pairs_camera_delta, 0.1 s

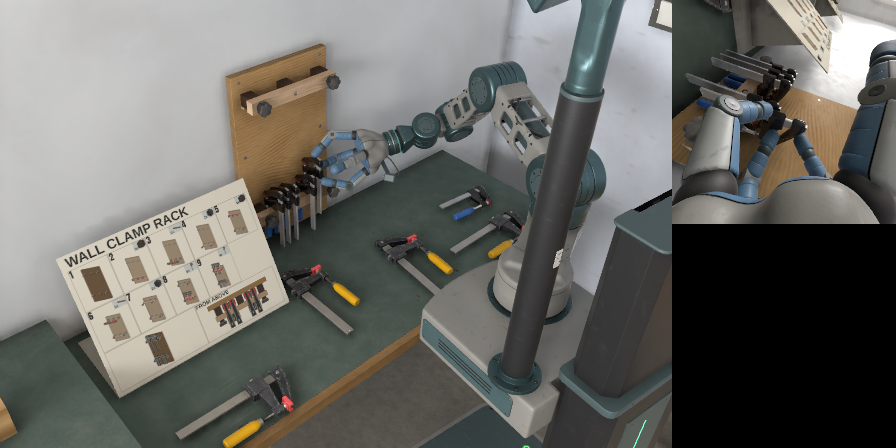R -32 -136 1661, -94 33 -8, -31 -93 -21, 48, tips 0 -34 157, 123 0 139, 0 33 157, -23 0 158. Base. Camera 1119, 0 -79 -61

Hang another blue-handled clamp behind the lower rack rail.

position x=+0 y=+4 z=+4 rotation rx=+0.1 ry=+0.0 rz=+0.1 grip=-15 thumb thumb_x=+0 thumb_y=+20 thumb_z=-8 index index_x=+0 index_y=+0 index_z=+0 middle middle_x=+0 middle_y=-33 middle_z=-16 ring ring_x=+2 ring_y=+0 ring_z=-1 | base forward=+0 left=+0 turn_left=+0.0
